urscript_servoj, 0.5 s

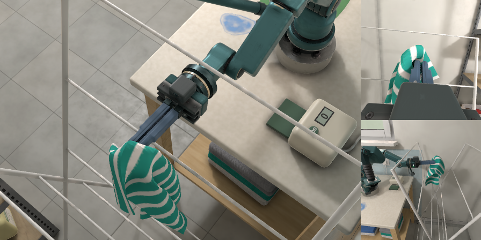R joints 45 36 80 0 -32 0, 373 -429 336, 70 -70 10, -71 -71 0, 3. Camera 670 -372 993, -45 2 -89, 11 99 -3
servoj([0.7837, 0.6254, 1.3945, 0.0023, -0.5502, -0.0045])
rq_move(247)

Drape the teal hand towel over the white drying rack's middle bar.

servoj([0.7812, 0.3325, 1.6413, 0.0497, -0.0900, -0.0486])
rq_move(255)
